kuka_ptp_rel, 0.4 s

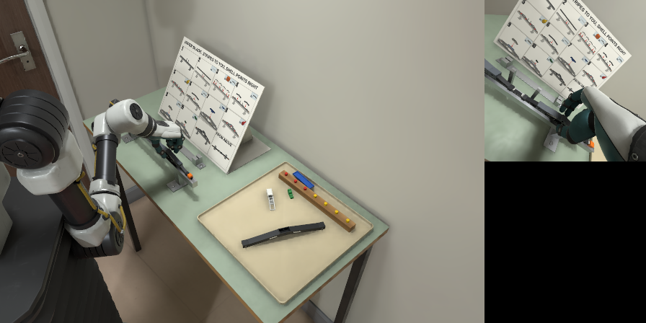R joints 3 3 108 -28 -86 50, 416 -332 108, 1 -3 -100, 59 -80 3, 23, tips 14 28 125, 24 66 125, 7 66 126, -10 41 59, -22 39 54. Torso joints 451. Base. Camera -515 -463 916, 73 -7 -68, -10 -100 0

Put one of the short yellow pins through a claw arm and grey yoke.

PTP_REL {A1 0.36, A2 0.07, A3 0.48, A4 0.01, A5 -0.88, A6 -0.19}
GRIP(23.2)
SET_index({index_x 0.0, index_y -1.4, index_z 0.0})
SET_middle({middle_x -1.0, middle_y -1.1, middle_z -1.1})
SET_ring({ring_x 0.1, ring_y 0.8, ring_z 3.1})
SET_little({little_x 0.5, little_y 0.0, little_z 2.2})
